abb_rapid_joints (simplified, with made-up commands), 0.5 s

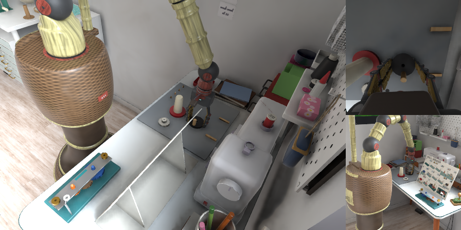R joints -16 41 35 76 0 29 -70, 622 167 781, 0 0 -100, 100 -6 0, 71. Torso joints 287. Base. Camera 821 -559 1542, -29 64 -71, 87 49 8
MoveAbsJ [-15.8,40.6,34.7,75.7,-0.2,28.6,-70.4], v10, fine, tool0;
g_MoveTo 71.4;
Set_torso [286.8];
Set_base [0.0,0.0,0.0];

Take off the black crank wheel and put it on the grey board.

MoveAbsJ [-15.8,40.8,34.7,75.6,-0.3,28.6,-70.3], v10, fine, tool0;
g_MoveTo 89.5;
